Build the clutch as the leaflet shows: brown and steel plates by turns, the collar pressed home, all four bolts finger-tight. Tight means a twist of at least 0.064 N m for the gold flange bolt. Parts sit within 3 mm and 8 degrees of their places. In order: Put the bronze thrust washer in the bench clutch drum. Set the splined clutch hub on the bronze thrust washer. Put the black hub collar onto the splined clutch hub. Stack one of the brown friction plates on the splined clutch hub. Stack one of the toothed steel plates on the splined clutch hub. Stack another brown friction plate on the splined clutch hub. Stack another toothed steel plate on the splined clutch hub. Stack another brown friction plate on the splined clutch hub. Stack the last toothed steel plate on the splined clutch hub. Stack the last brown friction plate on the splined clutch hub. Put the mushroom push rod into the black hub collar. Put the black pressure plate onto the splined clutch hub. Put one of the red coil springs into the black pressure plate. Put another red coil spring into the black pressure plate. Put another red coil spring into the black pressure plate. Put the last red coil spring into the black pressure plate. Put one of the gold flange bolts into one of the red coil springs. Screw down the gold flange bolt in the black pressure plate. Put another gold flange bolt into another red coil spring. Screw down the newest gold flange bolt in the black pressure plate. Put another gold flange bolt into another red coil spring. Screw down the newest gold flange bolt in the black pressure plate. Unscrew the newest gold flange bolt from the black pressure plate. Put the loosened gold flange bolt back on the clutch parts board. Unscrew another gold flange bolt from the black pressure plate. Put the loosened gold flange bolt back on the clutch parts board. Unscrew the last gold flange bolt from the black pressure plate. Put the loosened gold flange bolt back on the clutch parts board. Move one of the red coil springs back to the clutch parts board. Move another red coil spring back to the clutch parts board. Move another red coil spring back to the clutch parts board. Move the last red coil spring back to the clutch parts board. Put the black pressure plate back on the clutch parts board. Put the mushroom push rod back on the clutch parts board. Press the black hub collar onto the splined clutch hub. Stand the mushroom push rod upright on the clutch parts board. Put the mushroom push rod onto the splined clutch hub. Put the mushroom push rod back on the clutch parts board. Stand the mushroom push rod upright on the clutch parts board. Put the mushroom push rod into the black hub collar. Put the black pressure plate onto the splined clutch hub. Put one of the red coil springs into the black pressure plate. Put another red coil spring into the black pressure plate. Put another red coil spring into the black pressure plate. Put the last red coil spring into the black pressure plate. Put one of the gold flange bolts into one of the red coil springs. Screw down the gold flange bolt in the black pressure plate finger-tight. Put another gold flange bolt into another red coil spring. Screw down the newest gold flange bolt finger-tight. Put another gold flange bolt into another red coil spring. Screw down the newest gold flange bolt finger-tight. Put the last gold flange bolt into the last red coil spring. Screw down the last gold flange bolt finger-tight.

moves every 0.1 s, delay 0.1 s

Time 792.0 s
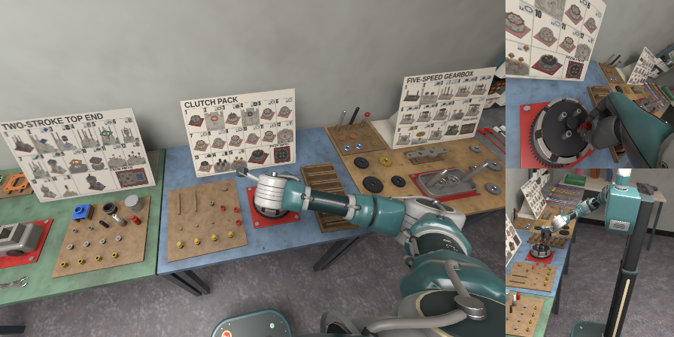C553 R527657340502600504558496581004t516533625i516561626m507544568r490541560l478540554e589603289 E489553

R499505499e500498501
R499504499
R499504499
R499505499
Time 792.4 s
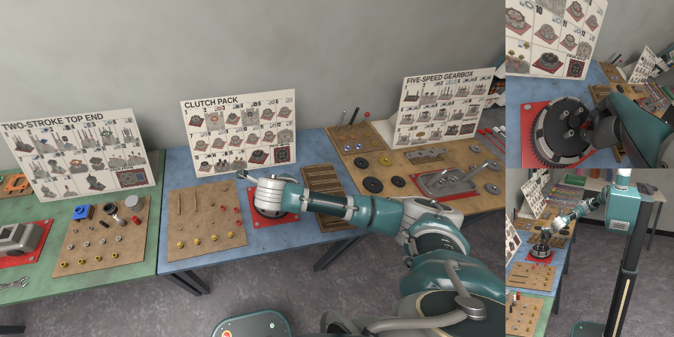C553 R527660340502600504558496581004t516533625i516561626m507544568r490541560l478540554e588603289 E489553

R499505499
R499504499
hold
hold
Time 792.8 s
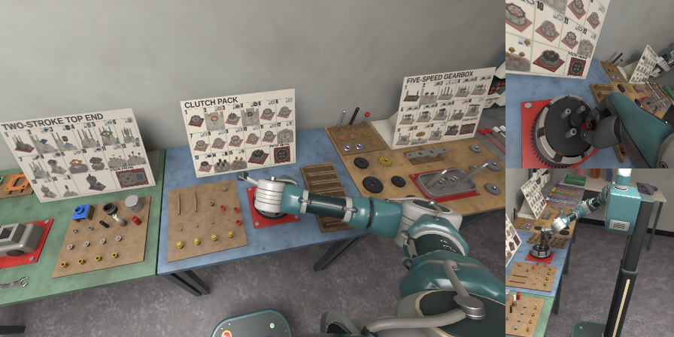C553 R526662340502600504558496581004t516533625i516561626m507544568r490541560l478540554e588604289 E489553

R499500499
hold
Rt499505499i500495499
R499499499t500502500i500498500
R499498499t500499500i500501500
R500498499i500501500
R500497499t501498500i500502500
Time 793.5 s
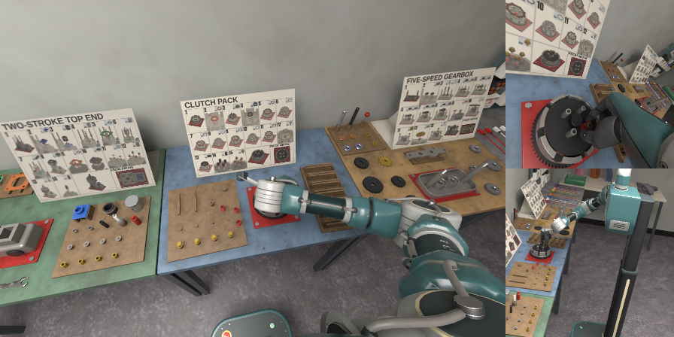C553 R526661340502600504558496581006t515532625i516562626m507544567r490541560l478540554e588604289 E489553

R500494499t501498500i500503500
R497489498t500495499i500505499m500500501r500500501l500500501
R482482498500497499500t499495499i499505499m500499503r500499503l500499502
R465477497499494500500m500499504r500498503l501499504
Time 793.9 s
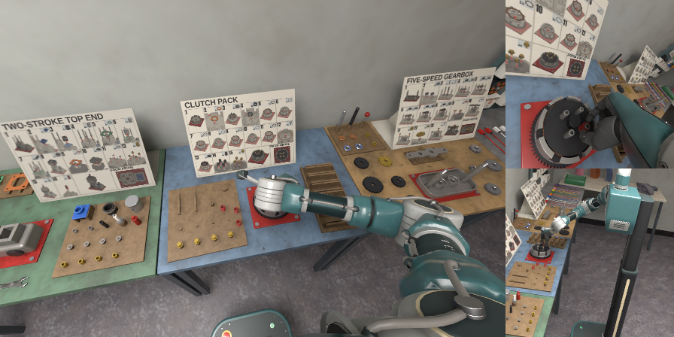C553 R526659340502600504558496581010t516530625i516564626m507544568r490541560l478540555e588603289 E489553

R452482497499492500500r500499503l501499503e469505519
R446492496499492500500m500500502e462507519
R445501496499492500500i500499500m500500502r500500502l500500502e458510515
R445508496499492500500r500500502e458511511
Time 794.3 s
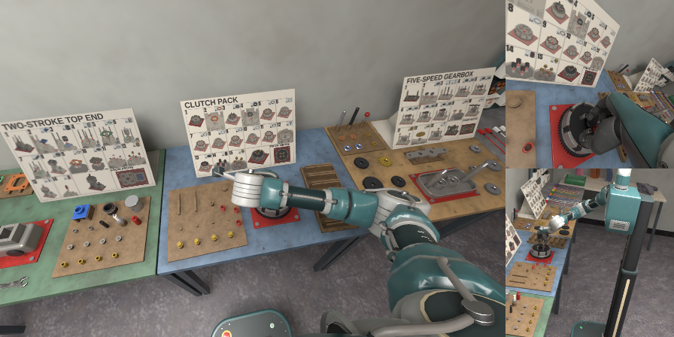C553 R505652339501600502548497588015t515526624i515568625m507543572r490540564l479539558e571607298 E489553

R447514496499492501500m499501502e458510508
R449518496499492501500e460509504
R457523496499493501500e466508500
R468525497499494501500
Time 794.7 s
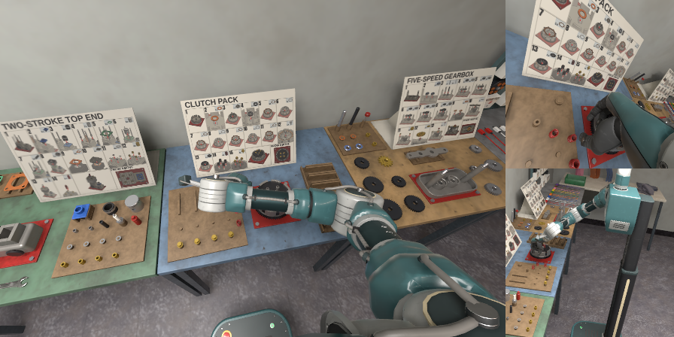C553 R483659338501600501537499593015t515526624i515568625m506543574r490540566l479539560e554611300 E489553

R483516498
hold
R499500499501500500500
hold
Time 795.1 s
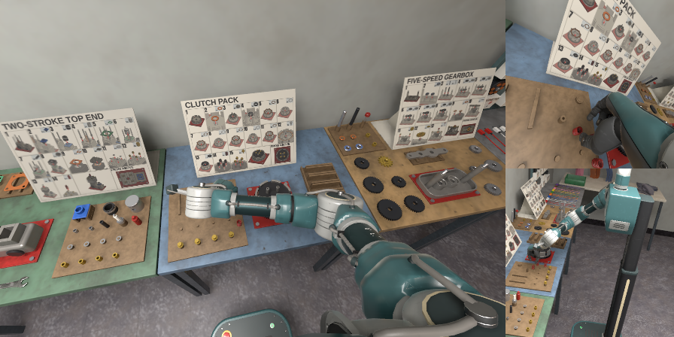C553 R477665338500600500534500594015t515526624i515568625m506543574r490540566l479539560e550612300 E489553

hold
R499512498
R499524498
R500525498500499500500
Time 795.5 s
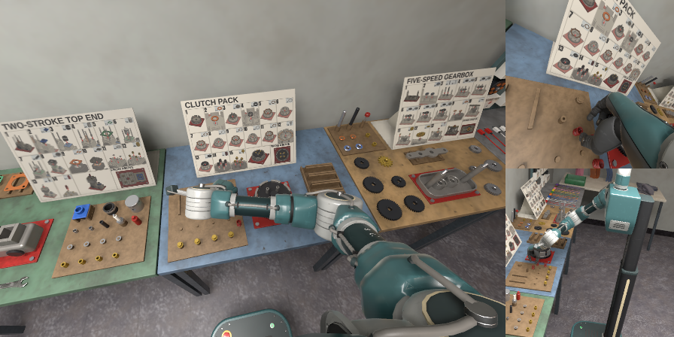C553 R477669338500600500534500594015t515526624i515568625m506543574r490540566l479539560e550614298 E489553

R500517499
R500509499
hold
hold
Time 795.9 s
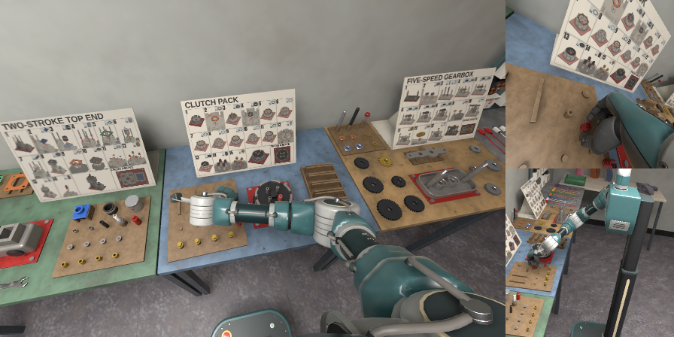C553 R477675338500600500533500594015t515526624i515568625m506543574r490540566l479539560e549615297 E489553

hold
Rt500505500i500495500
hold
Ri501495500
Rt500504500i501495500
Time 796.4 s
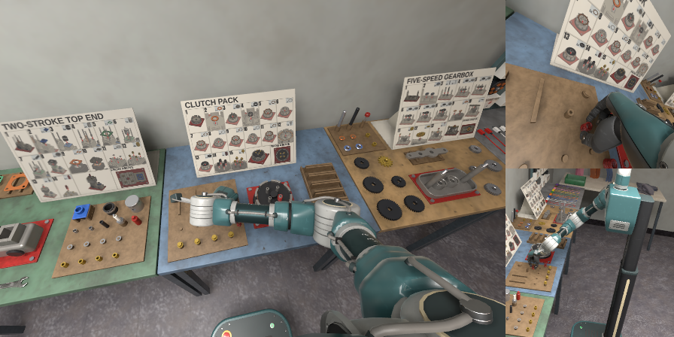C553 R477675337500600500533500594008t515530624i515563626m506543574r490540566l479539560e549615297 E489553

Ri500495500
Rt500504500i500495500
R499494499t500502499i500496499l500500499
R499485499t500504499i501495498m500500497r500501498l500500498e502495506
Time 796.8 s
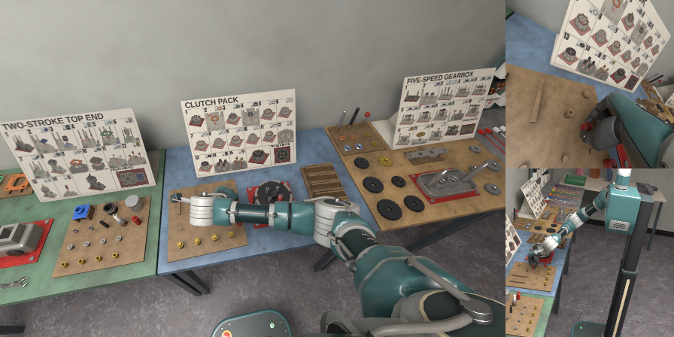C553 R477674337500600500533500594005t515531625i516560626m506544574r490540566l479539560e549615297 E489553

R505475501500502500500t500507498i501494498r500500497l501500497e507492509
R516469503500504500500m500500497e515490508
R527469506500505500500m500500497r500500497l501500498e523489506
R536473509500507500500e528489503
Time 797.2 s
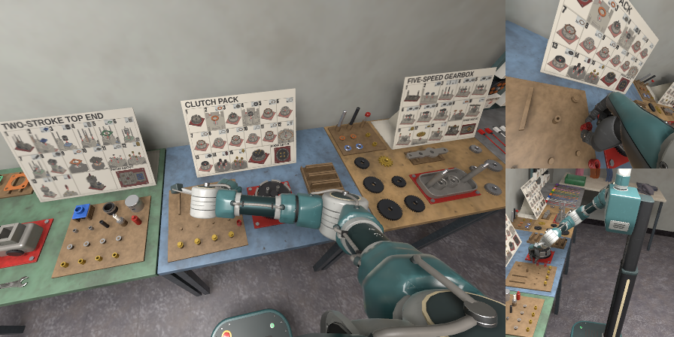C553 R483662339500600501537500593005t515532624i516559626m506544571r490540562l479539557e556611300 E489553

R541478510499509500500i501494499m500500497l500501498e531490501
R543480511499509500500r499501498e532489499
R543482512500509500500e532489498
R543485511500509500500e531488496
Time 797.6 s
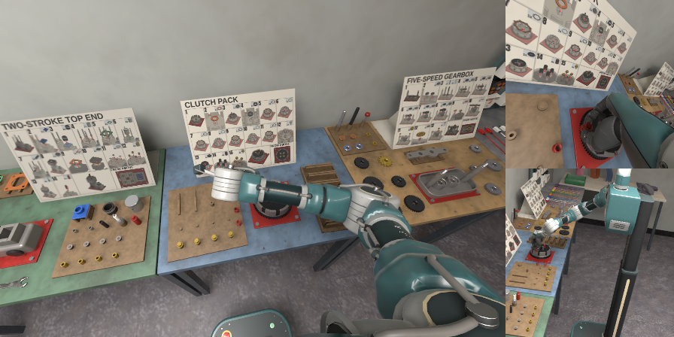C553 R499654343499600500548501588005t514532624i516559626m506544568r490541560l479540555e566608300 E489553

R539493510500509499500e527491494
R532503508500507499500e520494493
R520508504500504499500
R508504501
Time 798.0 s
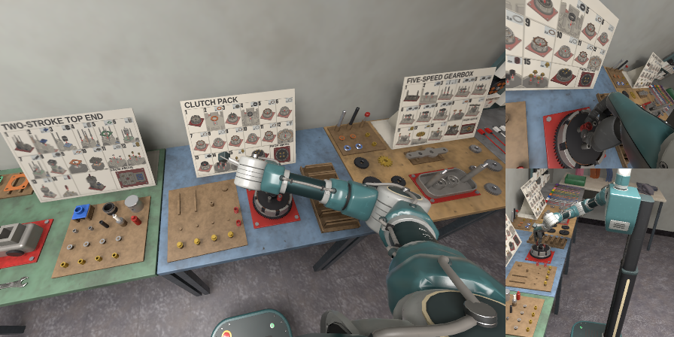C553 R516653348500600500558500582005t514532624i516559626m506544568r490541560l479540555e578604297 E489553

hold
Rt502506499i500494498
hold
R500501499502500499500
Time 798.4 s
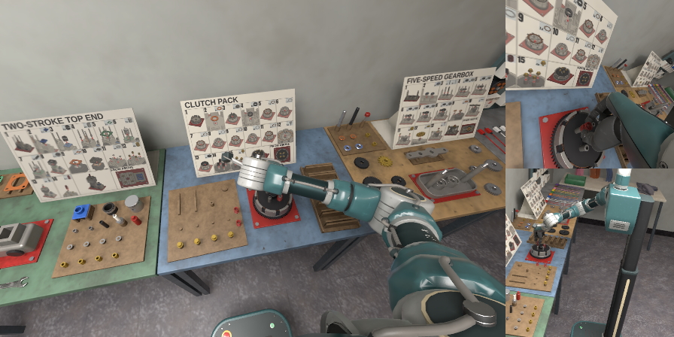C553 R516653348500600500558500581005t515532625i516559626m506544568r490541560l479540555e579604297 E489553

R499503499504500498500
R498504498504500498500
R498505498502500498500
R499505499501500499500
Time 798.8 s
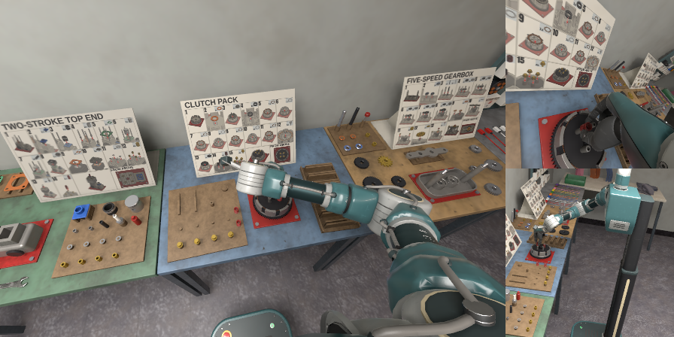C553 R516655348503600504558495581005t515532625i516559626m506544568r490541560l479540555e578605296 E489553

R500505499
R500505499
R499505498
R499505498
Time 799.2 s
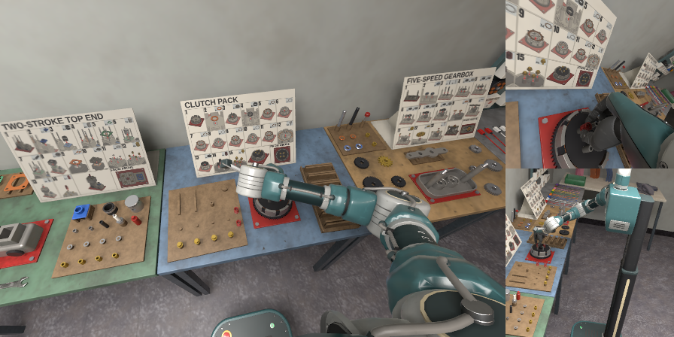C553 R516657348503600505558494581005t515532625i516559626m506544568r490541560l479540555e577606296 E489553

R499505499
R499505499
R499504499
R499504499
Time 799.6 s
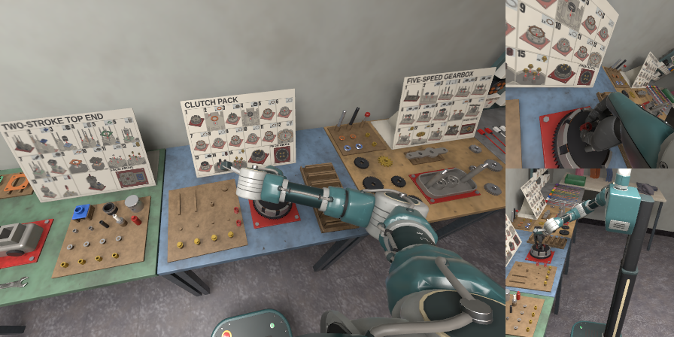C553 R516660348503600504558495581005t515532625i516559626m506544568r490541560l479540555e577606295 E489553

R499505499
R499504499
hold
hold
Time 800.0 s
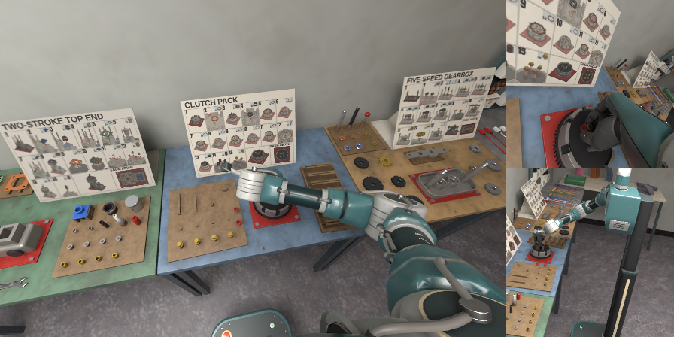C553 R516661348503600505558495581005t515532625i516559626m506544568r490541560l479540555e577607295 E489553

R500499499t500505499i501495499
R500498499t500502500i500498500
Rt500499500i500501500
R499497499t500499500
R499493499t501498500i500502500
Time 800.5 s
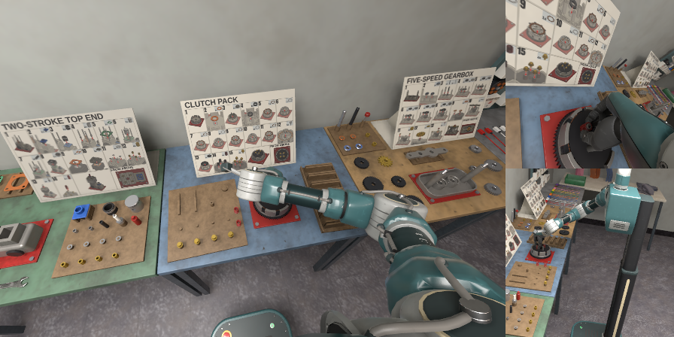C553 R516661348503600505558495581007t515530625i516560626m506544568r490541560l479540555e577607295 E489553

R498490498500498500500t500498500i499503500
R494487496500489500500t500495499i499507499m500500501r500500501l500500501
R488486494499478499500m500499503r500500502l500500502e514486504
R483491491499472499500t500498500m500499504l500499504e515485504
